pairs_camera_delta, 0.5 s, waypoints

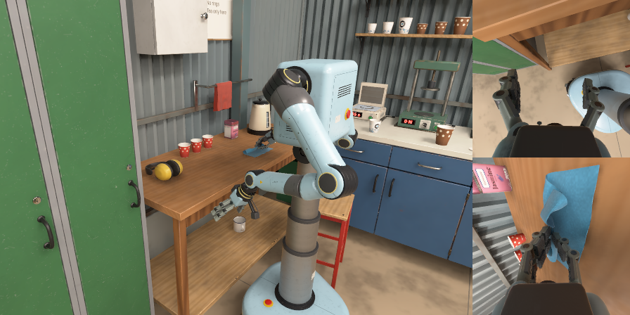R 131 -66 1883, -63 41 66, 48 87 -8, 3. L -39 226 1269, -49 65 59, 74 -5 67, 104. Camera 1449, 2 -93 -36

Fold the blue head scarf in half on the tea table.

R: position x=+2 y=+2 z=+0 rotation rx=-0.1 ry=-0.1 rz=+0.2 grip=+15 | L: position x=+0 y=+0 z=+0
